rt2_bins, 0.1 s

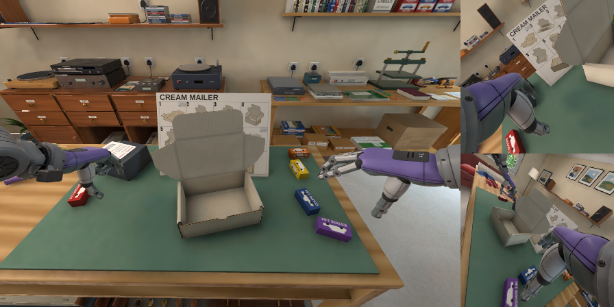R 420 -247 1004, 17 19 -97, 65 72 25, 96, tips 15 -12 123, 21 106 124, 4 106 125, -12 107 122. L 499 317 951, 8 -2 -100, -97 21 -9, 42, tips 15 -8 124, 15 -85 126, 6 -44 74, -10 -40 66. Base. Head 0 38. Camera 183 0 1293, 79 0 -62, 0 -100 0

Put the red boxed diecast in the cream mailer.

0 128 128 128 128 128 128 0 128 128 128 128 128 128 128 128 128 128 128 128 134 147 126 127 129 144 144 128 128 128 128 128 128 128 128 128 128 128 128 128 128 128 128 128
